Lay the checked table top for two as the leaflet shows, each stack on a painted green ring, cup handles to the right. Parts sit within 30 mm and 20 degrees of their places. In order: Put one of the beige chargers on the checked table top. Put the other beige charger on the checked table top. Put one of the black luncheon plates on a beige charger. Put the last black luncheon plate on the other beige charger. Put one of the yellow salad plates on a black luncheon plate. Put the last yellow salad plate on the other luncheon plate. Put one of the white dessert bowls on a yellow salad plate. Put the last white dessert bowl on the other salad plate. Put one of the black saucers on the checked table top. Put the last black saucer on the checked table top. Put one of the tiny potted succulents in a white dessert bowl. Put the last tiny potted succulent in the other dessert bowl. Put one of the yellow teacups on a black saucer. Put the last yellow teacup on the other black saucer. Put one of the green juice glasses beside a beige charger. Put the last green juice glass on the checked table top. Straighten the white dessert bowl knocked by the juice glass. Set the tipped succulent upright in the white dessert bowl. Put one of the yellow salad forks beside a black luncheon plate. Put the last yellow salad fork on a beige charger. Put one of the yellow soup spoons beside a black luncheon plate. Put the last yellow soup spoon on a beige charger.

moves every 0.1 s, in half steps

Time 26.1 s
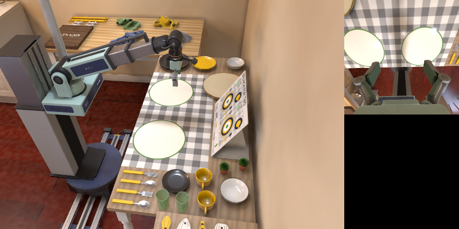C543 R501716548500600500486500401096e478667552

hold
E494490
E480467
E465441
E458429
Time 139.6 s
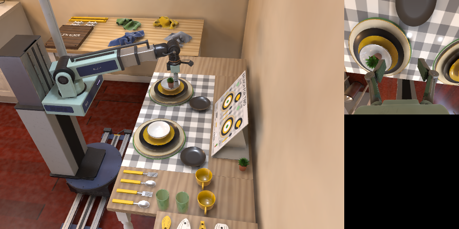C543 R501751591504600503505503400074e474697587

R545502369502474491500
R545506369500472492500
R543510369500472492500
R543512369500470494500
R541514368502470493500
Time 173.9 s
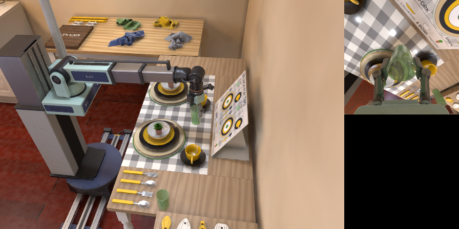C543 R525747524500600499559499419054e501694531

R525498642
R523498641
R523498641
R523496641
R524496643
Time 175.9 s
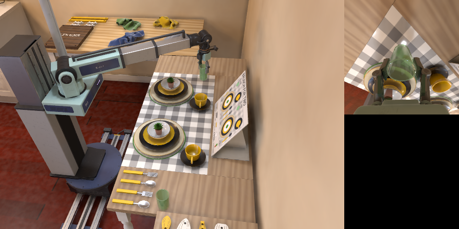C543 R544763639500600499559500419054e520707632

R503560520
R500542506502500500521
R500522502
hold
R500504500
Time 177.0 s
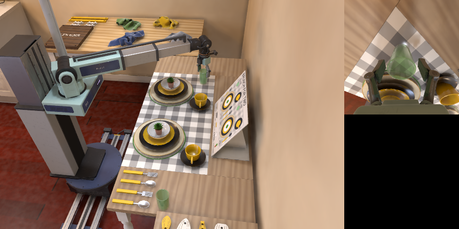C543 R545771642500600500559500419076e521715633

R497430486
R492416469
R482418436
R474434405
R466454383
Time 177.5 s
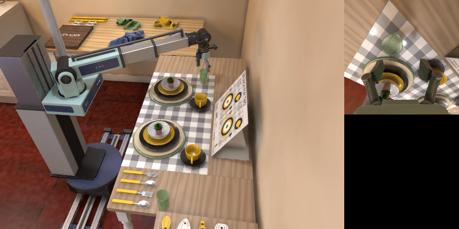C543 R542755630500600501559500419082e518701625

R464470373
R463482369
R462490367
R464496365
R464498365
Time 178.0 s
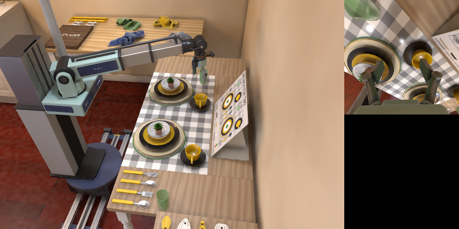C543 R534752602500600501559500419082e510698600

R464502365
R462504367
R462506367
R462506367
R464508367
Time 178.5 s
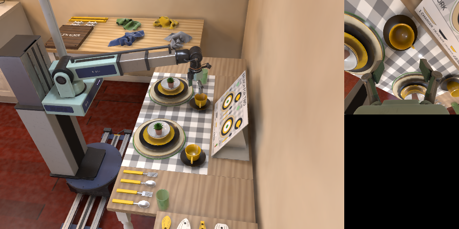C543 R526753573500600501559501419082e502698575

R464508367
R462508367
R462508365
R462508365
R462508365
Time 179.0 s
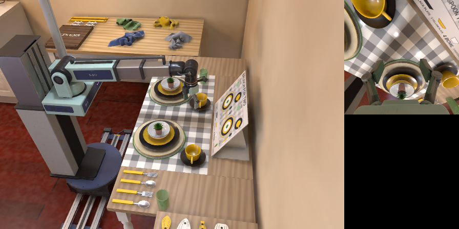C543 R519755544501600501559500419082e495700551

R462506367
R462504367
R464504367
R464504365
R464502365
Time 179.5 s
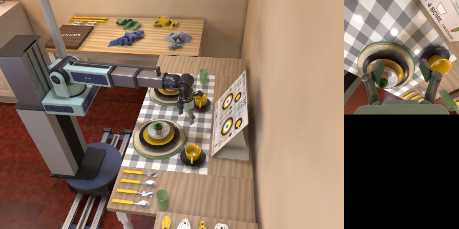C543 R511756515501600501559500419082e488701526

R462500365
R462500367
R462500367
R462498367
R462498365
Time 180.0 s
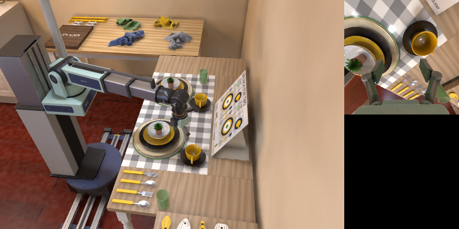C543 R503756487501600501559500419082e482701501

R462498365
R464500365
R464500367
R464502367
R462502367
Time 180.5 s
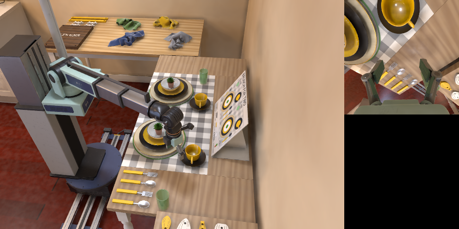C543 R496756458500600501559500419082e477701476

R462504365
R462506365
R462508367
R464510367
R465512369
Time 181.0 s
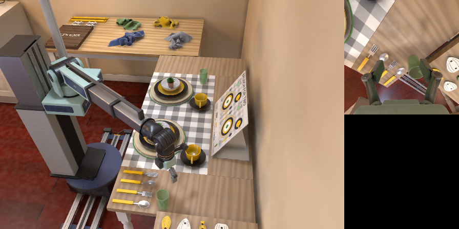C543 R488757429500600501559500419082e471702450

R467512376
R469514392
R480510429
R489506464
hold
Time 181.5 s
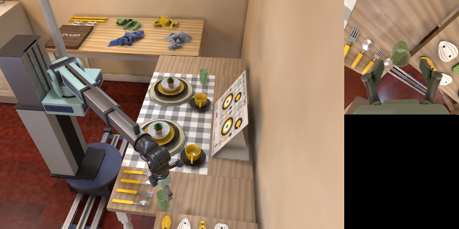C543 R484759412500600501559500419082e468704431

hold
hold
hold
R497522503
R495546503
R495562503
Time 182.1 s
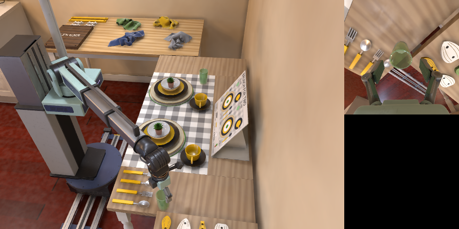C543 R483764412500600501559500419082e467707431

R496560501
R498550500
R500538500
R500524500
hold
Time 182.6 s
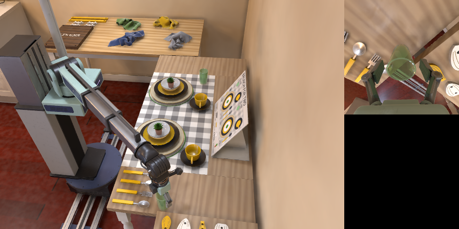C543 R482773412500600500559500419082e467715431

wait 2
R500500500500500500460
R500500500500500500460
R500500500500500500460
hold
R500500500500500500460
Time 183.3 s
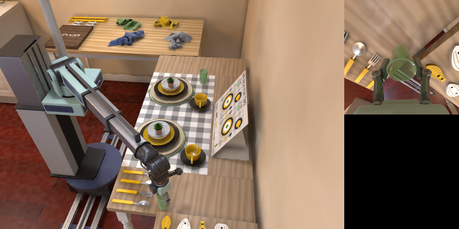C543 R482773412500600500559500419056e466716432

R500500500500500500490
R500492500500500500490
R500478500500500500490
R500460500
R500442500
